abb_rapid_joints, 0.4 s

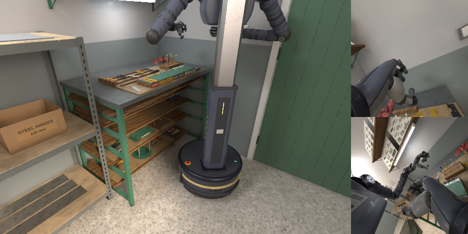R joints 6 45 -43 122 129 -50 3, 235 -6 1221, -75 66 9, 66 75 -1, 45, tips 15 17 124, 21 77 125, 4 77 125, -12 78 122, -27 80 109. L joints -23 38 7 129 79 -33 -27, 426 195 1163, 41 -51 -76, -70 36 -62, 28, tips 16 -17 107, 16 -77 107, 6 -43 74, -10 -40 66, -22 -39 60. Torso joints 935. Base. Camera -1298 385 1314, 88 -6 -46, -6 -100 1
T_ROB_R: MoveAbsJ [6.1,45.1,-43.2,122.2,129.4,-49.8,2.9], vmax, fine, tool0;
T_ROB_R: g_MoveTo 45.2;
T_ROB_R: Set_thumb [15.1,16.6,124.3];
T_ROB_R: Set_index [21.0,76.9,125.5];
T_ROB_R: Set_middle [4.0,76.7,125.2];
T_ROB_R: Set_ring [-12.4,77.6,121.7];
T_ROB_R: Set_little [-27.3,79.8,109.4];
T_ROB_L: MoveAbsJ [-22.5,38.4,7.0,129.3,78.6,-33.3,-27.3], vmax, fine, tool0;
T_ROB_L: g_MoveTo 28.4;
T_ROB_L: Set_thumb [16.0,-16.9,106.6];
T_ROB_L: Set_index [16.2,-77.3,107.1];
T_ROB_L: Set_middle [6.3,-43.3,74.2];
T_ROB_L: Set_ring [-9.9,-40.1,66.0];
T_ROB_L: Set_little [-21.5,-39.1,59.8];
Set_torso [935.1];
Set_base [0.0,0.0,0.0];

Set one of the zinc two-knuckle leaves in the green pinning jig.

T_ROB_R: MoveAbsJ [6.2,45.1,-43.2,122.2,129.4,-49.8,3.0], vmax, fine, tool0;
T_ROB_R: g_MoveTo 45.3;
T_ROB_R: Set_thumb [15.1,15.8,124.4];
T_ROB_R: Set_index [21.0,77.7,125.6];
T_ROB_R: Set_middle [4.1,76.4,125.2];
T_ROB_R: Set_ring [-12.5,77.4,121.7];
T_ROB_R: Set_little [-27.3,79.6,109.4];
T_ROB_L: MoveAbsJ [-29.3,43.7,13.9,125.6,87.3,-36.7,-33.1], vmax, fine, tool0;
T_ROB_L: g_MoveTo 28.6;
T_ROB_L: Set_thumb [16.7,-16.7,106.7];
T_ROB_L: Set_index [16.3,-77.3,107.1];
T_ROB_L: Set_middle [6.3,-43.3,73.5];
T_ROB_L: Set_ring [-9.9,-40.2,66.1];
T_ROB_L: Set_little [-20.8,-38.8,59.3];
